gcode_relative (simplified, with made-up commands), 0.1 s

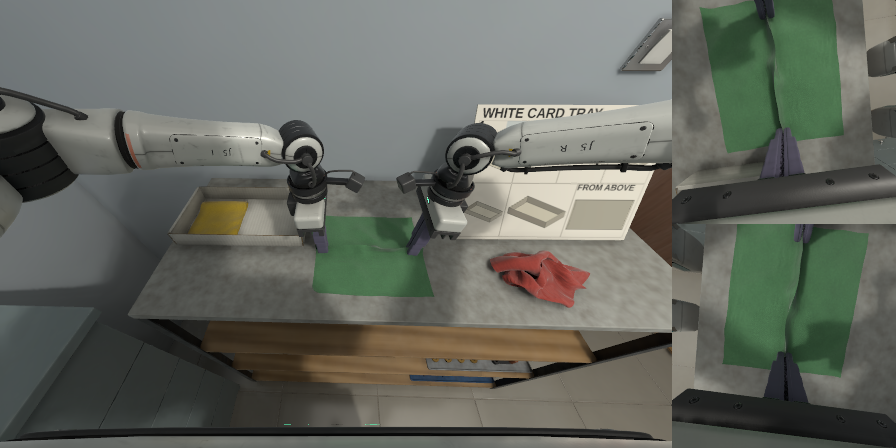R 463 -181 912, 0 9 -100, 100 -3 0, 2. L 469 31 913, 0 -9 -100, -100 2 0, 2. Base. Head 0 49. Camera 149 0 1355, 66 0 -75, 0 -100 0

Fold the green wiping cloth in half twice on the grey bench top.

T1 G91 G1 X0.7 Y-0.5 Z6.0 A0.2 B0.0 C0.3 S0.0
T2 G91 G1 X-0.3 Y0.5 Z5.9 A-0.2 B0.0 C0.2 S2.9
